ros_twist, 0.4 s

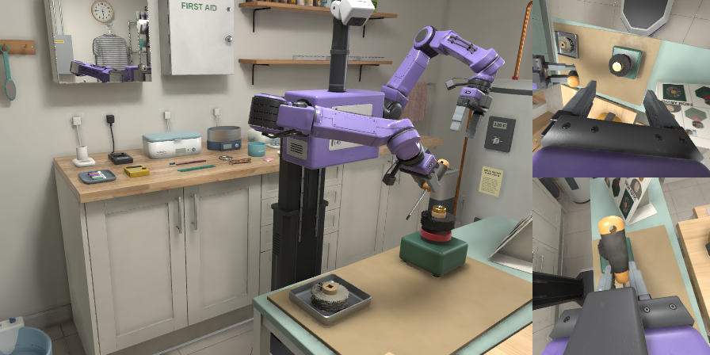R 486 -54 308, 1 71 -71, 100 -2 0, 28. L 440 165 432, -2 -31 -95, 2 95 -31, 84. Base. Camera 1137 -1088 657, -77 56 -29, 58 81 2

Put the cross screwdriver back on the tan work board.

right_twist: {linear: {x: 0.000, y: 0.000, z: 0.000}, angular: {x: 0.00, y: 0.00, z: 0.00}}
right_gripper: {position: 0.000}
left_twist: {linear: {x: -0.044, y: 0.128, z: 0.033}, angular: {x: 0.45, y: -0.01, z: 0.01}}
left_gripper: {position: 0.092}
cmd_vel: {linear: {x: 0.000, y: 0.000}, angular: {z: 0.000}}
